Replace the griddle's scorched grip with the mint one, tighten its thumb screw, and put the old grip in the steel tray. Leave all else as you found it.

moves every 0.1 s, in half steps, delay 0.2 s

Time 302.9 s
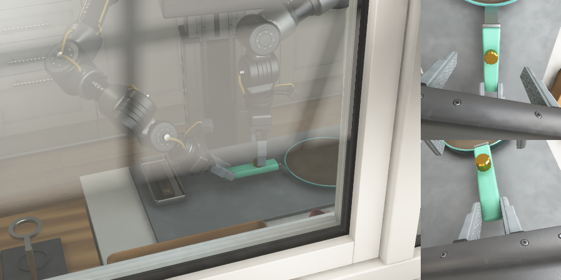C532 R505737596574564521527500404029e415678627 L522725601499600501505501400107e571631629

L523436512
L528438517
L535444521
L537446523e540444514
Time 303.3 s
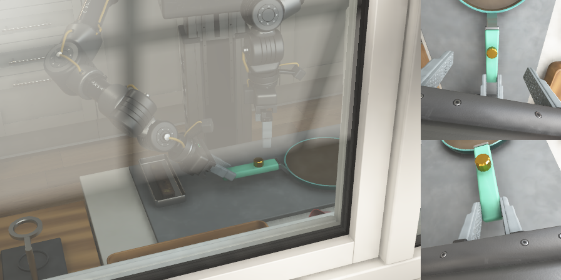C532 R505736596574564521527500404029e414678627 L525712602499600500505500400110e575619630

L542452524
L540456524
L535458521
L532464518
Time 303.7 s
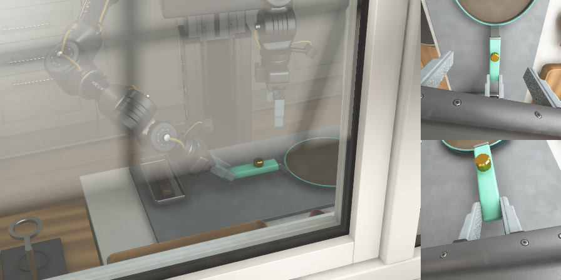C532 R505737596574564521527500404029e414678627 L533702607499600500505500400110e584609633

L528472515e525472513
L519480512
L512488510
hold
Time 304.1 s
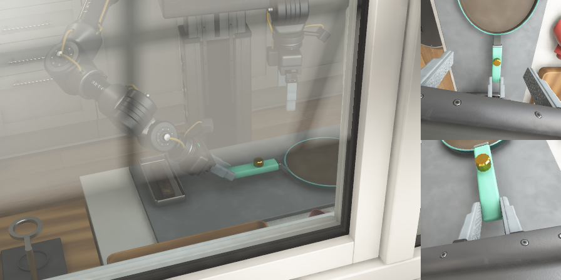C532 R505737596574564521527500404029e414678627 L539694611499600500505500400110e592604636

L502498502
hold
hold
hold
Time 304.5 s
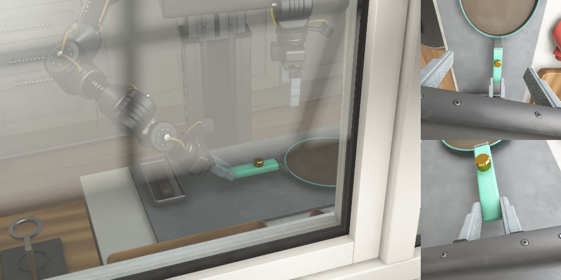C532 R505737596574564521527500404029e414678627 L541693612499600501505501400110e593602636

R500498500
R498498500
hold
R496498499
hold
R496498499
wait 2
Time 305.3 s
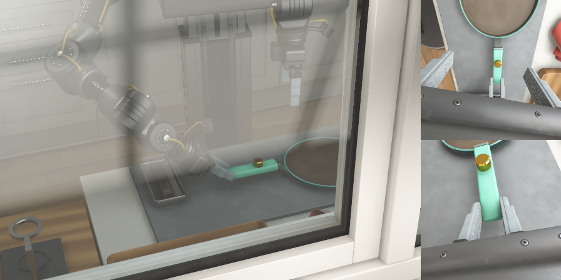C532 R505737596574564521527500404029e414678627 L541693612499600501505501400110e593602636

hold
R496498501500500500521
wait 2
R500500500
hold
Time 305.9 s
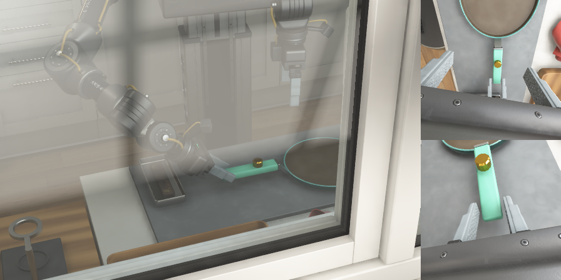C532 R505737596574564521527500404046e414678627 L541693612499600501505501400110e593602636

hold
hold
R498498500500500500540
R494492499500500500540
R487486497500500500540
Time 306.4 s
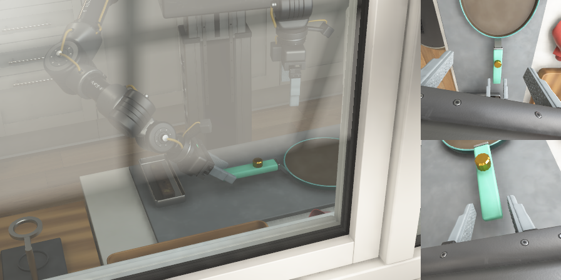C532 R504737596574564521527500404050e414678627 L541693612499600501505501400110e593602636

R480480494500500500540
R476474493500500500534
R472468493
R471462496
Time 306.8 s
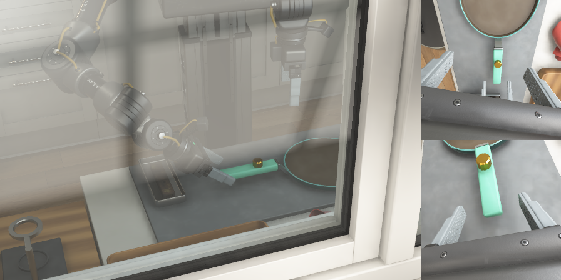C532 R502734595574564521527500404090e412677627 L541693612499600501505501400110e593602636

R471458498
R473454495
R476450495
R479446498
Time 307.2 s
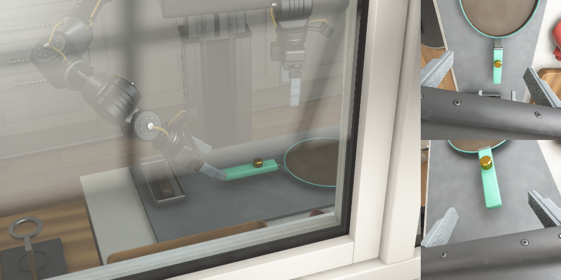C532 R496727594574564521527500404109e407673627 L541693612499600501505501400110e593602636

R482444500
R484444501
R488446500
R490450500
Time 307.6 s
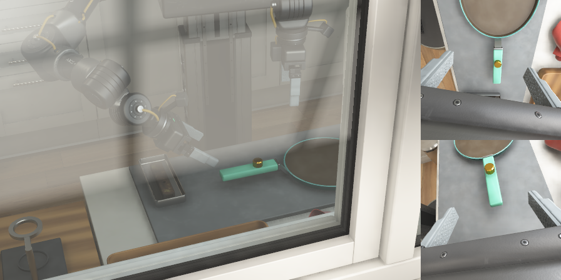C532 R492717593574564521527500404109e402668627 L541693612499600501505501400110e593602636

R490452502e483466497
R493460504
R495464503e485468497
R496476501
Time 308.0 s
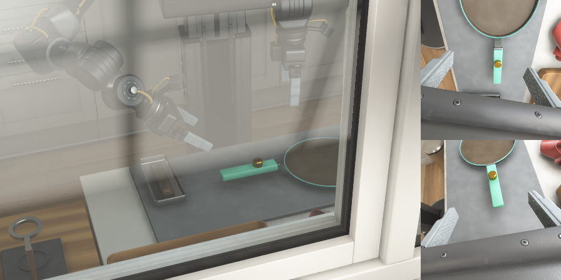C532 R489706593574564521527500404109e399662626 L541693612499600501505501400110e593602636

R496484501
R498492500
hold
hold
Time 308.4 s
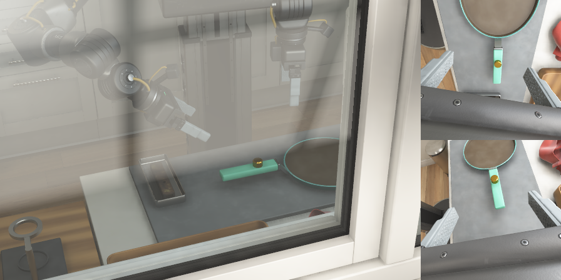C532 R488701594574564521527500404109e397658626 L541693612499600501505501400110e593602636

hold
hold
hold
hold
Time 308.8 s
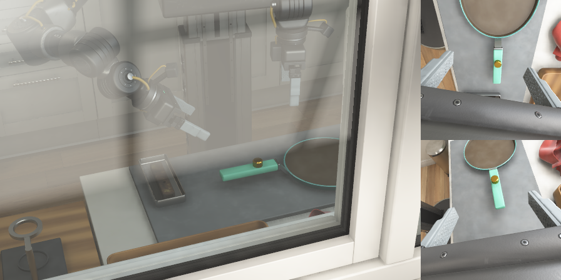C532 R488700594574564521527500404109e397658626 L541693612499600501505501400110e593602636

hold
hold
hold
hold
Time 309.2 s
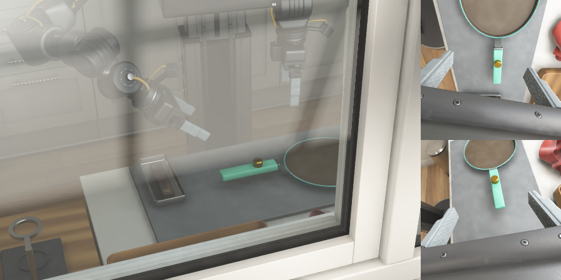C532 R488700594574564521527500404109e397658626 L541693612499600501505501400110e593602636

hold
R500500500
done
